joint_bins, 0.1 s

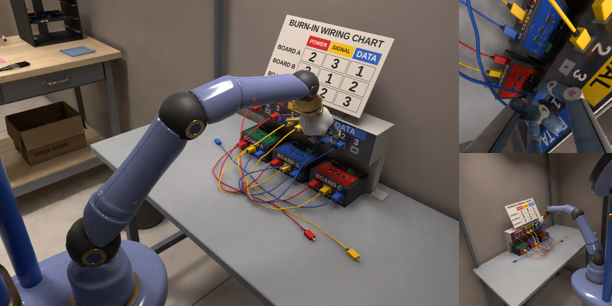R joints 25 32 20 66 -5 50 -9, 717 -121 1030, 56 1 -83, 83 -2 56, 23, tips 0 28 101, 14 4 144, -14 4 144. Torso joints 415. Base. Camera -133 -618 1569, 59 61 -53, 73 -68 3

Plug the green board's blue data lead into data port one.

127 130 128 125 127 129 128 12 128 128 128 128 128 128 128 128 128 128 128 128 128
